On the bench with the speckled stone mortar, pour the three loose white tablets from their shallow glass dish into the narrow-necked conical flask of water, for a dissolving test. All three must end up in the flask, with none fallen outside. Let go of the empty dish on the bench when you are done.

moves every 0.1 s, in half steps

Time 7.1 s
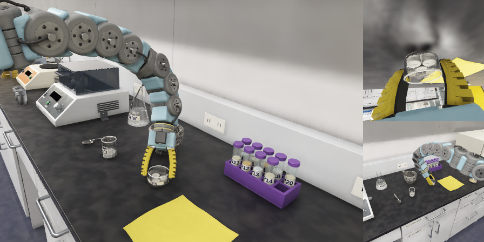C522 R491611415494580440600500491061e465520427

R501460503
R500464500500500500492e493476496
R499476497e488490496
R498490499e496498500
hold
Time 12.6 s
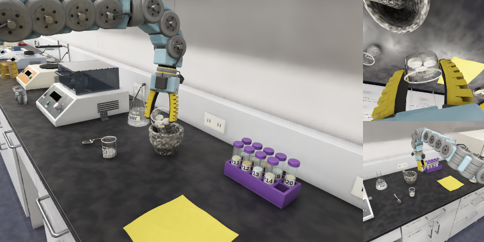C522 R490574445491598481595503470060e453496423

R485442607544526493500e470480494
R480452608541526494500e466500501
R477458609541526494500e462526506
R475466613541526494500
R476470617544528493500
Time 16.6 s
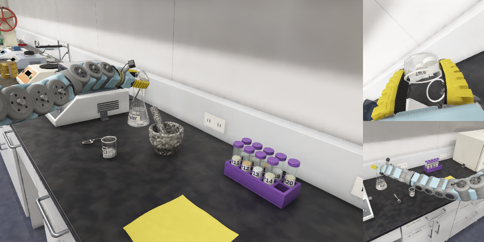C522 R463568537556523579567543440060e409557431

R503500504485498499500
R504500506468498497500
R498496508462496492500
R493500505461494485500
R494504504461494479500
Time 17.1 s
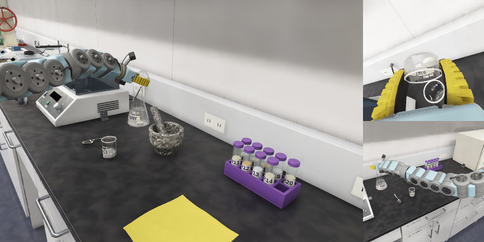C522 R462568538556540572573518434060e406543437

R496498504466492474500
R498496504470492470500
R497502501471492468500
R497500501472492466500
R497496501475492465500
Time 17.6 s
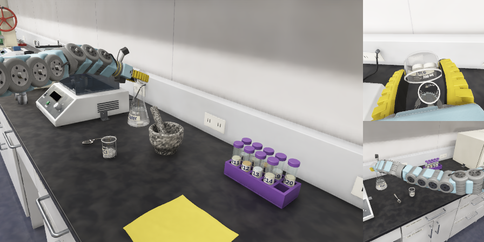C522 R461568539563541565577477440060e404540442

R497498501477492464500
R497502501480492463500
R498500499484494465500
R496498498488494470500
R497498501494496481500
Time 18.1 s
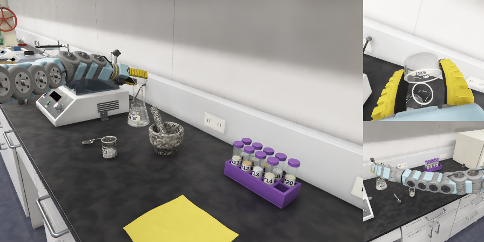C522 R461568539571531564568445451060e401546442

hold
hold
hold
hold
hold
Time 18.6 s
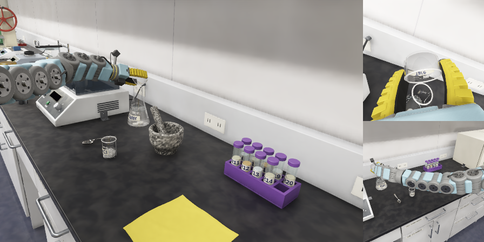C522 R461567539571530564567444451060e401547442

hold
hold
hold
R499498497
R495490491496502498500
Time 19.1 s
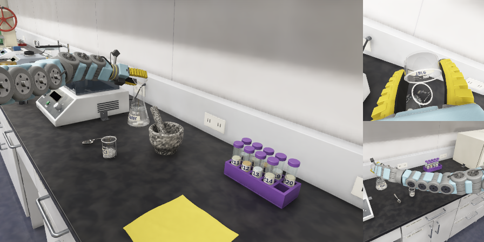C522 R461567538571530564567444451060e401547442

R493482483490504497500
R487474467484508496500e466468492
R487472449476512495500e457460492
R490476430464516491500
R500482415456518489500
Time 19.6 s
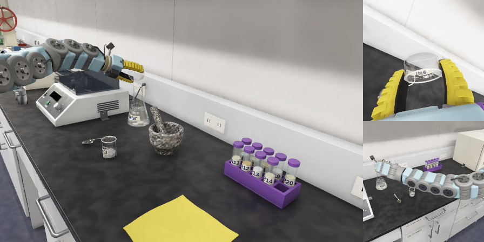C522 R459560526577539550560431460060e392539439

R505494395449522490500
R507504381444526492500e461458489
R516512372442528496500
R522516370442528500500
R530524372442530505500
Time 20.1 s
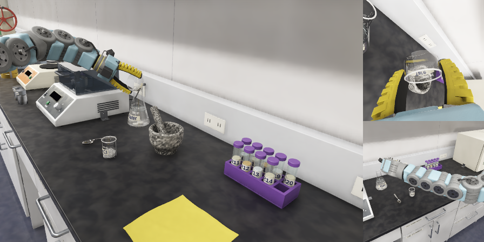C522 R463563493585551510552415489060e384529434

R532528376444530510500
R533532378446530518500
R532542377450530524500
R539550381456530530500
R542554387460530536500
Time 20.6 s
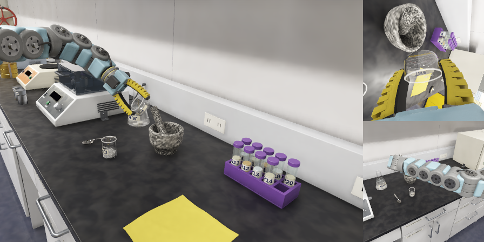C522 R472575460571561465568427510060e394522436

R545558391464530540500
R544558397473528545500
R542564401481526548500
R542568402484524550500
R541568409491522549500
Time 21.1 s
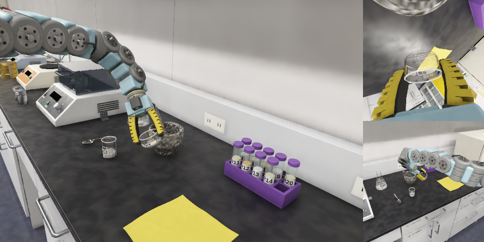C522 R483592433531572438593464505060e426517437

R538568418498520548500
R535568433503516544500
R534568445508514538500
R525562459508510529500
R515554470506506519500
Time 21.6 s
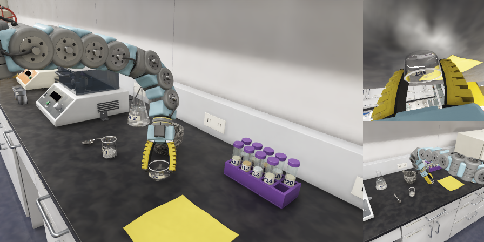C522 R492610418497579438600497492060e455525429

R506540483506504510500
R503526495
R501514498
hold
hold
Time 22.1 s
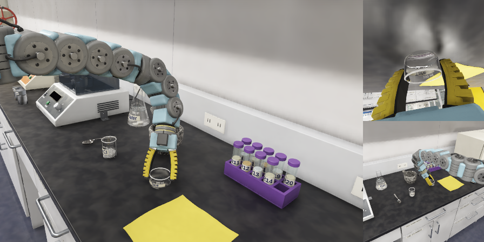C522 R492614417494580440600500491060e459529427

R500500500
hold
hold
hold
R499500497500500500531
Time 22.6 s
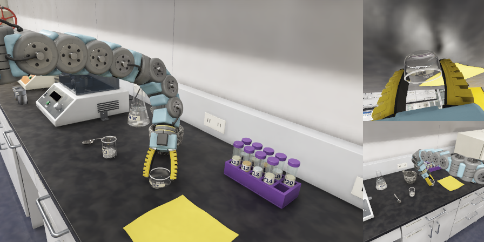C522 R492614417494580440600500491060e459529427

hold
R500500500
hold
hold
R501492503
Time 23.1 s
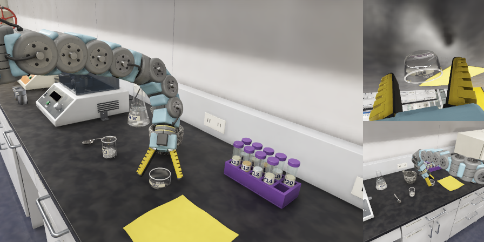C522 R492614416494580440600500491092e459529427

R501480507
R501458512
R501440516
R500430518
R498432513
